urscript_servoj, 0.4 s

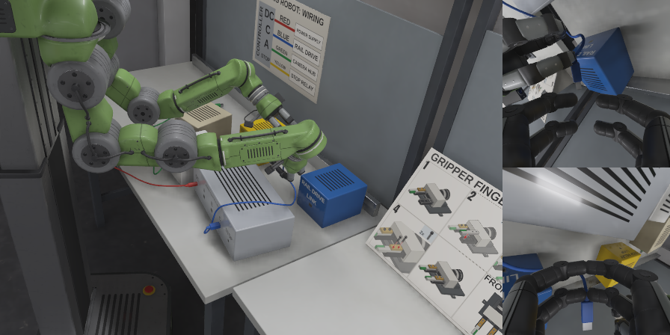R joints -1 6 69 25 85 -124 -76, 564 -26 946, -6 65 -75, -59 59 55, 0, tips 18 -4 131, 18 5 131, -18 8 131, -18 -8 131. L joints -5 -13 49 85 56 -85 -56, 610 29 1005, 64 -55 -54, 22 80 -55, 20, tips 18 18 131, 18 -18 130, -18 -18 130, -18 17 130. Torso joints 710. Base. Camera 301 -1134 1726, 13 81 -57, 99 -11 7
servoj([-0.0148, 0.1040, 1.2068, 0.4305, 1.4842, -2.1685, -1.3219]) # right
rq_move(255) # right
set_thumb([0.018, -0.004, 0.131]) # right
set_index([0.018, 0.005, 0.131]) # right
set_middle([-0.018, 0.008, 0.131]) # right
set_ring([-0.018, -0.008, 0.131]) # right
servoj([-0.0853, -0.2342, 0.8471, 1.4922, 0.9737, -1.4802, -0.9828]) # left
rq_move(216) # left
set_thumb([0.018, 0.018, 0.131]) # left
set_index([0.018, -0.018, 0.130]) # left
set_middle([-0.018, -0.018, 0.130]) # left
set_ring([-0.018, 0.017, 0.130]) # left
set_torso([0.710])
set_base([0.000, 0.000, 0.0000])

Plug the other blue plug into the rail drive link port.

servoj([-0.1026, 0.3412, 1.1871, 0.2415, 1.1823, -2.3934, -1.0089]) # right
set_thumb([0.018, 0.012, 0.118]) # right
set_index([0.018, -0.020, 0.111]) # right
set_middle([-0.018, -0.016, 0.113]) # right
set_ring([-0.018, 0.016, 0.112]) # right
servoj([-0.1896, 0.1191, 0.8091, 1.1703, 0.8122, -1.7185, -1.1267]) # left
rq_move(214) # left
set_thumb([0.019, 0.018, 0.131]) # left
set_index([0.018, -0.019, 0.130]) # left
set_middle([-0.018, -0.018, 0.131]) # left
set_ring([-0.018, 0.018, 0.131]) # left
set_base([0.000, 0.000, -0.0001])
